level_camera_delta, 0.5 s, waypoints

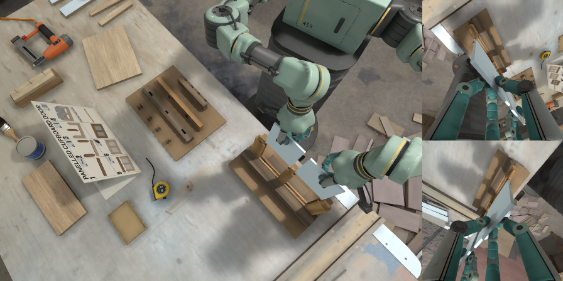R 198 735 268, 6 98 -19, 77 8 64, 2, tips 0 -13 146, 6 4 146, -6 4 146. L 287 733 159, -20 98 10, -76 -9 -65, 2, tips 0 12 146, 5 -5 145, -7 -5 144. Base. Camera 1157, -4 94 34, 100 4 0

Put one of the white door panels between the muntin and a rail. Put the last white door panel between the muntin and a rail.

R500519500500500500498t500511494i487492492m513491491 L501517500500501500498t500490495i489508493m510507494 B500500500
